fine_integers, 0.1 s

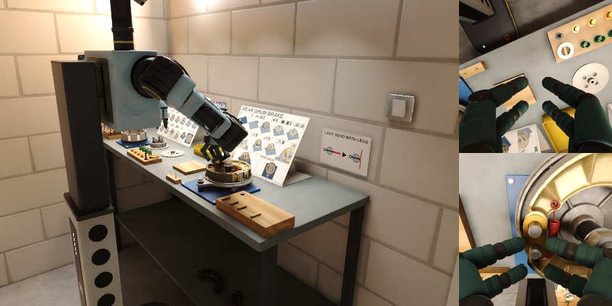R 397 32 80, -7 -1 -100, 6 -100 0, 20, tips 19 -18 109, 19 18 109, -19 17 108, -19 -17 109. L 304 335 199, 0 -1 -100, 34 94 0, 16, tips 18 16 130, 19 -17 130, -19 -17 130, -19 17 130. Base. Camera -308 -1103 527, 54 79 -29, 82 -57 0
39707,3176,8038,31328,959,-1134,1996,1854,-1806,10947,1857,1810,10898,-1857,1718,10842,-1857,-1727,10875,30391,33543,19884,5439,30928,-82,1647,1831,1575,13045,1857,-1692,13030,-1857,-1733,13048,-1857,1733,13044,0,0,0

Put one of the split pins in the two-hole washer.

39699,3146,8111,31328,959,-1135,1956,1854,-1842,10950,1857,1816,10904,-1857,1715,10822,-1857,-1723,10848,30329,33433,19848,5447,30971,-63,1882,1830,1724,13135,1857,-1779,13097,-1857,-1754,13116,-1857,1748,13113,-6,-5,0
